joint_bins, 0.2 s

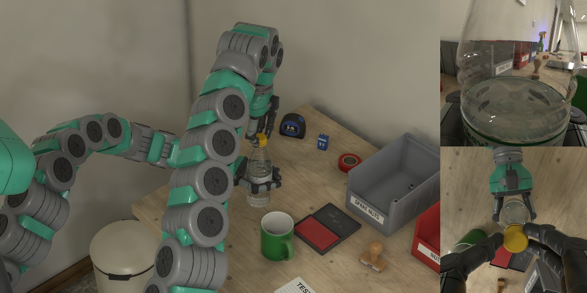R joints 48 10 -24 4 44 38 6, 652 -216 218, 0 0 -100, 100 -6 0, 22, tips 0 -19 144, 12 19 146, -12 21 146. L joints -44 18 28 18 65 25 -44, 653 -264 84, 0 -100 -1, -100 0 0, 0, tips 0 8 142, 12 -6 142, -12 -6 143. Camera -618 -692 1362, 69 31 -65, 40 -92 -2

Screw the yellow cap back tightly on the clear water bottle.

147 128 122 122 142 130 61 14 128 130 127 128 126 128 128 127 128 128 128 128 128 128 128 128 0 128 128 128 128 128 128 128 128 128
